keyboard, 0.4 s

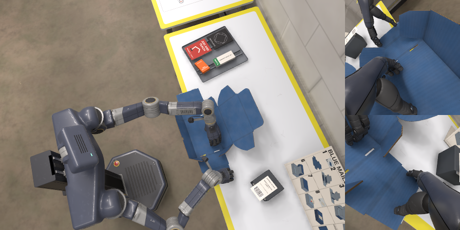R 83 1526 168, -27 96 -11, 89 29 36, 94, tips 13 25 128, 24 128 112, 7 142 112, -15 129 111, -33 114 95. L 54 1530 399, -4 100 9, -29 -10 95, 87, tips 15 6 124, 21 -98 125, 6 -95 126, -13 -99 121, -32 -97 107. Base. Camera 2353, -10 94 33, 99 10 0

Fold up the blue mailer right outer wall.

R> a1 r24 s3 x7 middle 0 -2 1 L> d1 r6 w1 z4 middle -2 -9 -3
